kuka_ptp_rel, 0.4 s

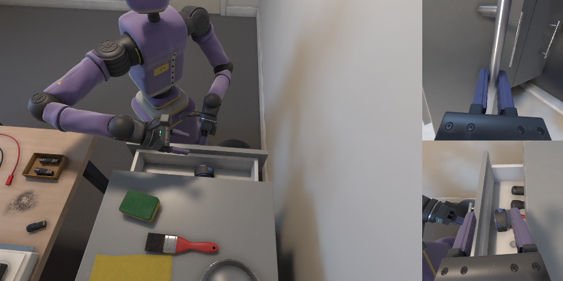R joints 100 80 -87 120 -70 32 -26, 429 -149 223, 51 69 -51, 80 -60 1, 46. L joints 32 25 -51 113 -149 47 -84, 378 -53 38, 45 -69 -57, -41 41 -82, 11. Torso joints 130. Camera 749 -319 799, -41 35 -84, 64 76 0

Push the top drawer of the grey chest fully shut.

R: PTP_REL {A1 0.04, A2 0.03, A3 0.02, A4 0.14, A5 -0.12, A6 0.00, A7 0.15}
L: PTP_REL {A1 13.17, A2 -16.23, A3 -2.91, A4 -24.58, A5 3.04, A6 -3.00, A7 -3.98}
L: GRIP(0.0)
